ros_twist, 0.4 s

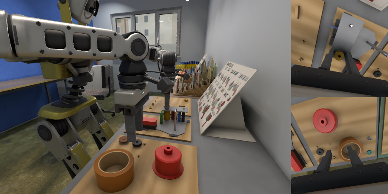R 410 -268 123, 0 0 -100, 1 -100 0, 44. L 439 60 81, 0 0 -100, 14 -99 0, 33. Base. Camera 542 -583 323, -29 91 -30, 95 30 -2

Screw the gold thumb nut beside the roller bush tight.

right_twist: {linear: {x: 0.000, y: 0.000, z: 0.000}, angular: {x: 0.00, y: 0.00, z: 0.00}}
right_gripper: {position: 0.044}
left_twist: {linear: {x: -0.001, y: 0.001, z: 0.001}, angular: {x: 0.00, y: -0.02, z: 2.13}}
left_gripper: {position: 0.033}
cmd_vel: {linear: {x: 0.000, y: 0.000}, angular: {z: 0.000}}
